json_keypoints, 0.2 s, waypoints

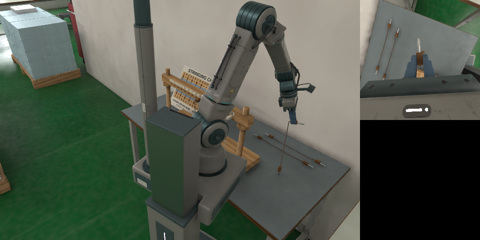R 454 -208 341, 6 -34 -94, -98 -18 0, 13. Base. Camera -619 -365 977, 68 49 -55, 58 -81 0
{"arm": {"points": [446.4, -167.7, 453.4, 470.2, -205.3, 340.7, 437.7, -211.1, 340.7]}, "base": [0.0, 0.0, 0.000]}

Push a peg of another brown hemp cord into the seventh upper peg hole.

{"arm": {"points": [454.6, -168.3, 453.4, 472.1, -207.0, 340.7, 452.4, -210.6, 340.6]}, "base": [-7.2, 0.0, 0.000]}
